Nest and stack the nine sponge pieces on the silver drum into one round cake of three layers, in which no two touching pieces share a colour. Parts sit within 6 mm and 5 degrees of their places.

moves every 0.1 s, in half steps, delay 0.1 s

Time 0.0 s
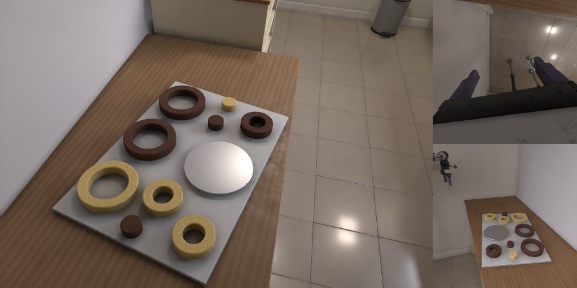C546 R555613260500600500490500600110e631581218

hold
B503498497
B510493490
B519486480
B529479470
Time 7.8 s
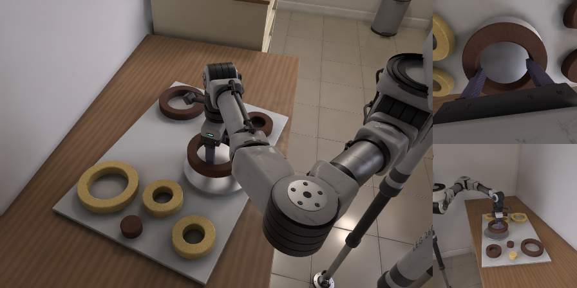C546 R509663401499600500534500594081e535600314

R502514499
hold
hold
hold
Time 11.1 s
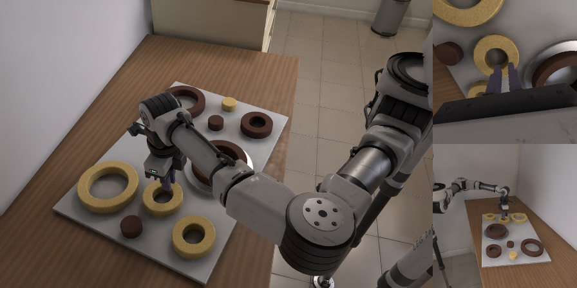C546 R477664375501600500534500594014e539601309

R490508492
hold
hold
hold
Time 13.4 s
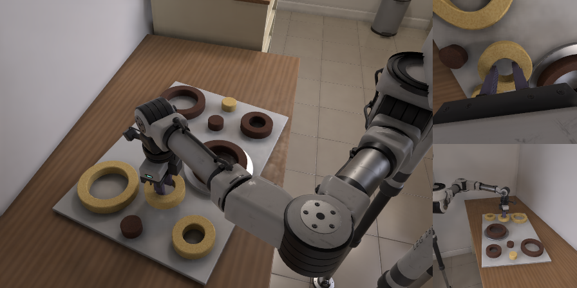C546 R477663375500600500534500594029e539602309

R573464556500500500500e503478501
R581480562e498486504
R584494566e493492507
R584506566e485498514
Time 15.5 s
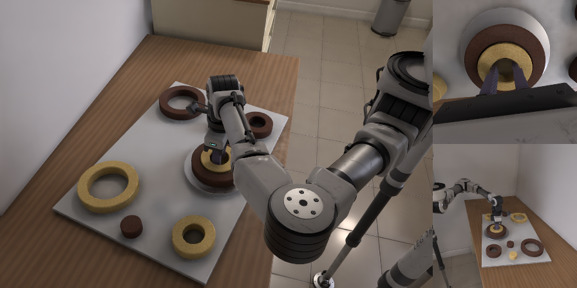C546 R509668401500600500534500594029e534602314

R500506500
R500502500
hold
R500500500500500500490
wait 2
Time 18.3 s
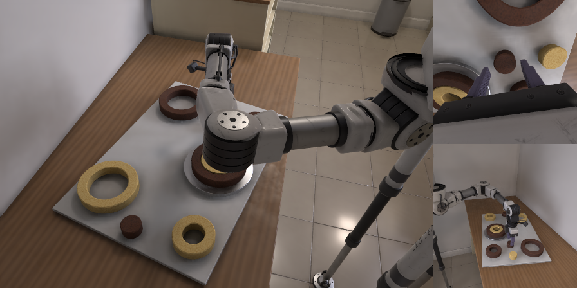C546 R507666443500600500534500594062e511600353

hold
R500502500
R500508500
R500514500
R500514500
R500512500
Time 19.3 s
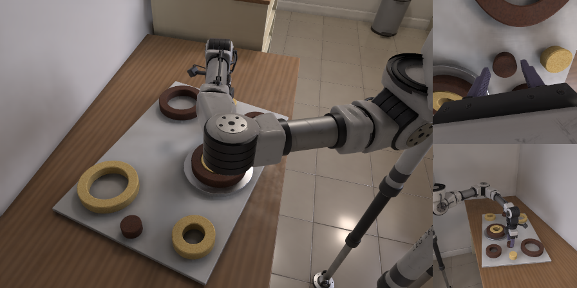C546 R507670443500600500534500594062e511602353

hold
hold
hold
hold
hold
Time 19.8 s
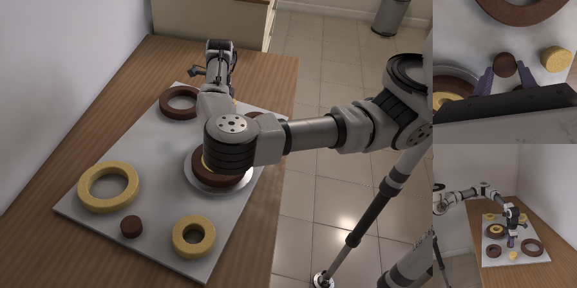C546 R507670443500600500534500594048e511602353

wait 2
R500494500501500502494
R502486499
R501468490500500500500
R501450478
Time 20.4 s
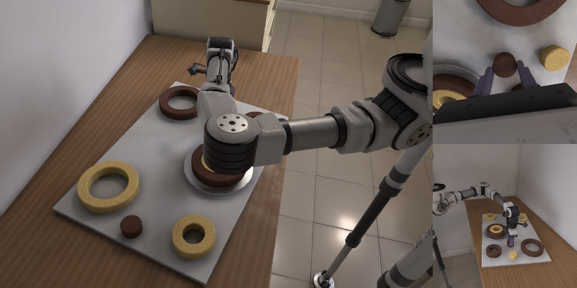C546 R507666442499600500534500594047e511601352

R503442451e519466451
R504444424e530466424
R505456407e541476408
R506472400e549488405
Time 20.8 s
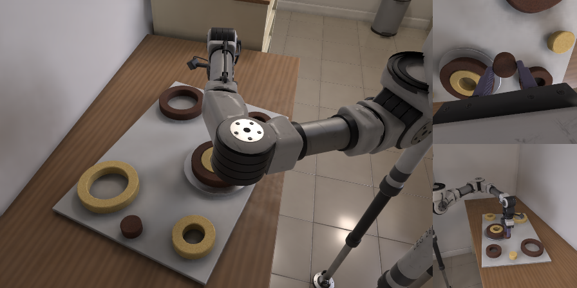C546 R508656431499600500534500594047e515596343

R505486395e558496405
R505496398e563502409
R504506412e558508423
R503514430e548510441
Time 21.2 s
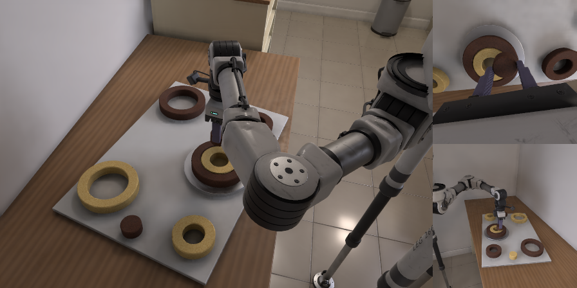C546 R509653409499600500534500594047e527595323

R502518454e532508464
R500516474
hold
hold
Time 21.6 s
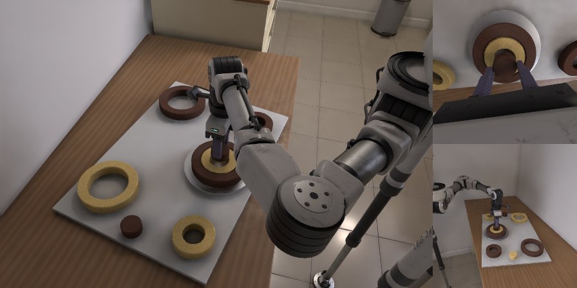C546 R510657400500600500534500594047e535596314

R500500500
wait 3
R500508500
R500514500
R498518501
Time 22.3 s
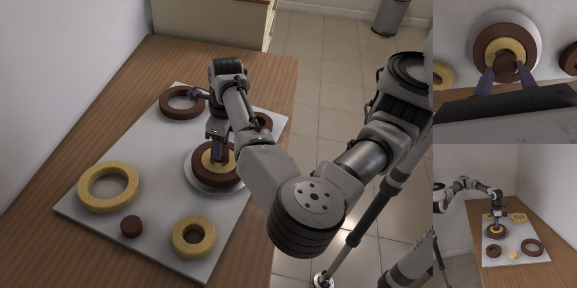C546 R510657400500600500534500594047e535597313

R498518501
R500520500
R500522500
R500522500
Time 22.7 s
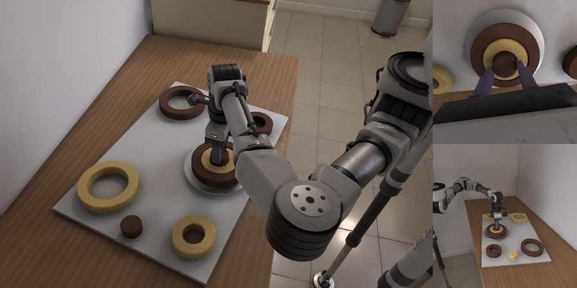C546 R509661400500600500534500594047e535599313

R500518500
R500512500
R500506500500500500514
R500502500500500500506
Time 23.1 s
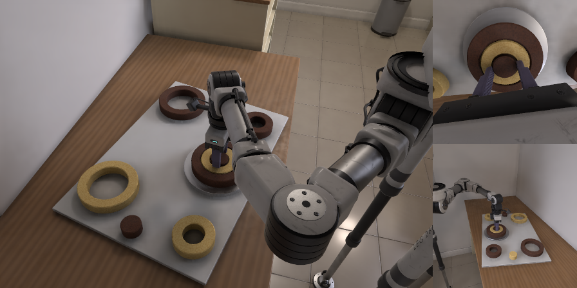C546 R509665400500600500534500594047e535601314

hold
hold
hold
hold
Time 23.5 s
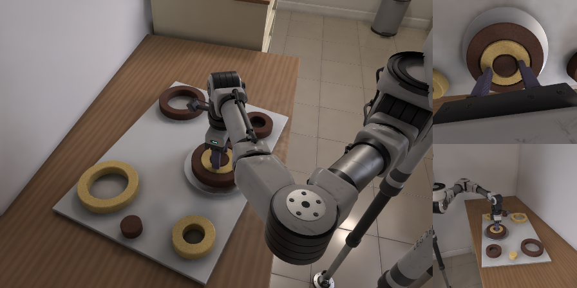C546 R509665400500600500534500594053e535602314

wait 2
R492490498
R481482496500500500513
R450480489
R420484482e494490506
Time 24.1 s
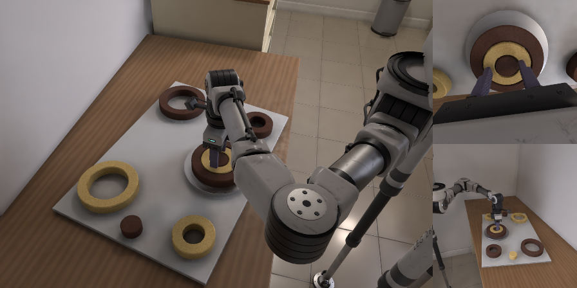C546 R507664400500600500534500594053e535601314

R400490475e489492512
R392496471e485500517
R391502469e481506519
R388506469e479508523
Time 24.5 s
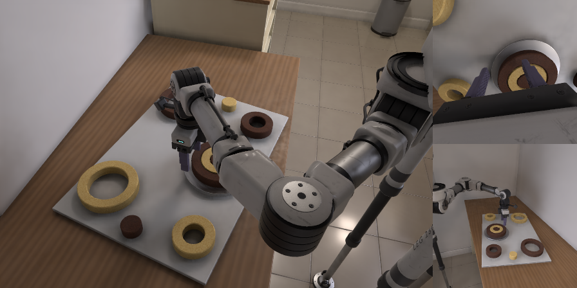C546 R485661394500600500534500594066e531600317

R388508469e472504531
R389510470e468508539
R390510472e469508541
R392512471e468512546
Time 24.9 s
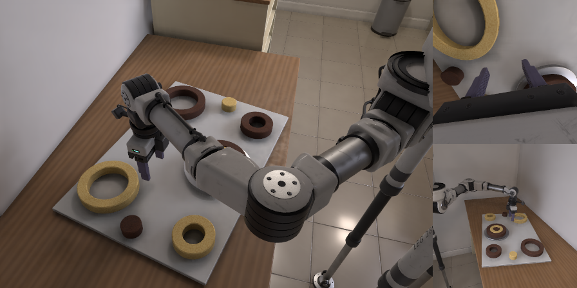C546 R464662388501600500534500594066e526601323

R403512473e469510548
R419514480e470512547
R442512487e479508534
R464510492e488504522
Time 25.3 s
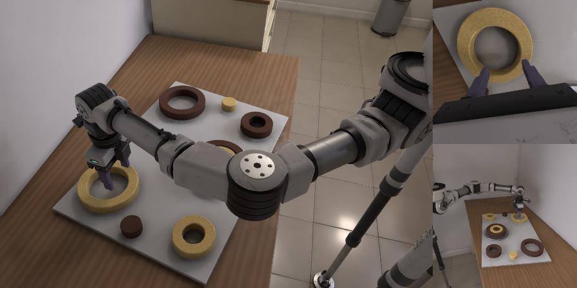C546 R444665382501600500534500594066e519604333

hold
R496502500
hold
R500500500
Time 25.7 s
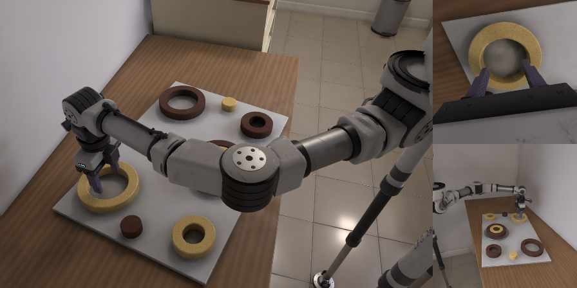C546 R439666381500600500534500594066e518604336

R500502500
R499508503
R500514504
R499522503
R498526501
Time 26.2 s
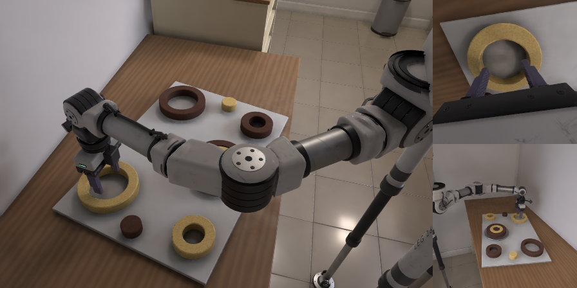C546 R439668382500600500534500594066e517605337

R499522498
R499514498500500500515
R500508500
hold
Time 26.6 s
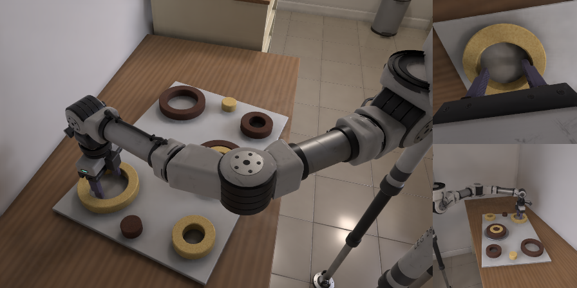C546 R439672382500600500534500594066e517608337

R500500500
hold
hold
hold
hold
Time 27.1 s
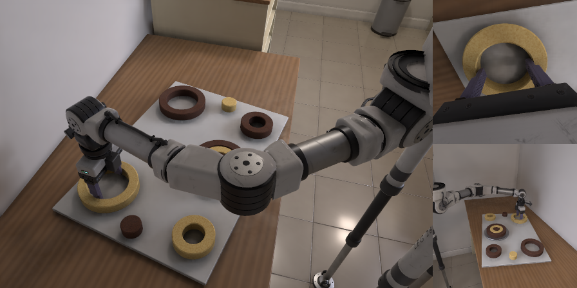C546 R439672382500600500534500594080e517608337

hold
hold
hold
R500498500
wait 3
R500492500500500500507
R503482501
R513464501
R528450506
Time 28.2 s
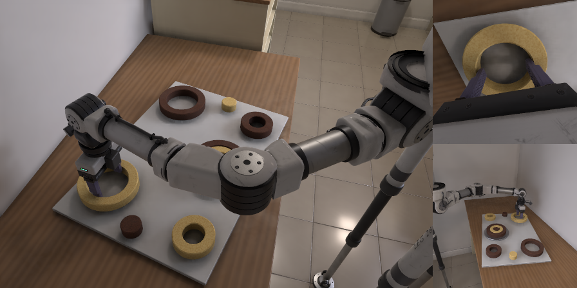C546 R440669382500600500534500594081e518606336

R556444514
R582450522e532464449
R600466527e535468450
R605478529e536480452
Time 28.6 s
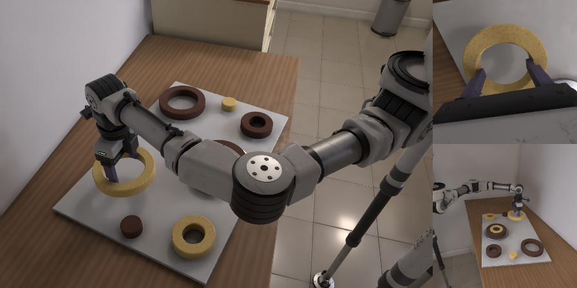C546 R453659385499600500534501594081e522601329

R608490529e533490455
R610494528e530490462
R611500530e528496469
R611502530e524498473
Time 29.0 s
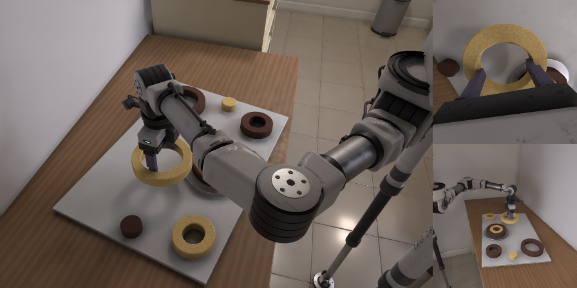C546 R476657392499600500534501594081e529598320

R609504531e519498478
R606508530e515500483
R593510524e511502488
R577506521e506500494
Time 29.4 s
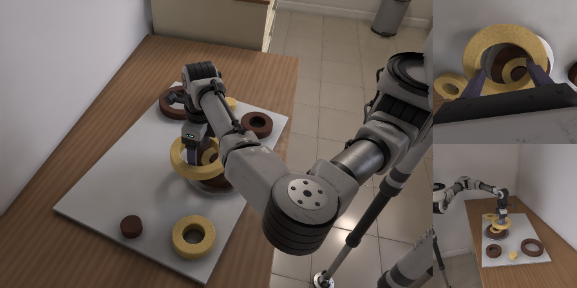C546 R498658398499600500534501594081e534597315

R553504514
R534504509
R517502504
hold
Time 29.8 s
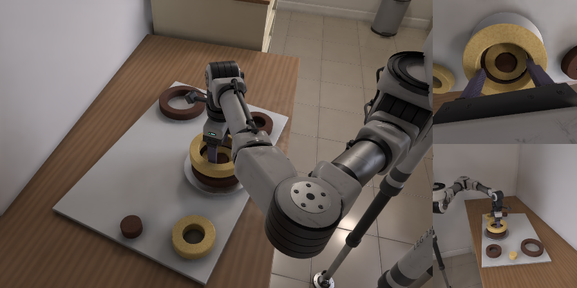C546 R509659401500600500534500594081e535598314

hold
hold
R498506501
R498512501
R500514500
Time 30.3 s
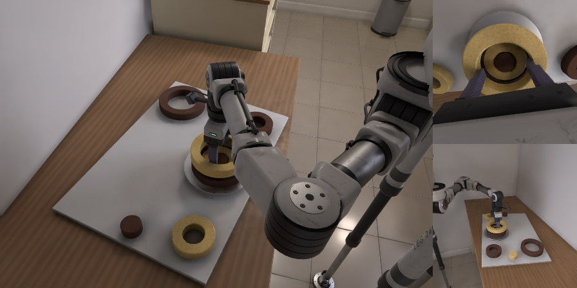C546 R509660401500600500534500594081e534598314

R500510500
R502506499
R502504499
hold
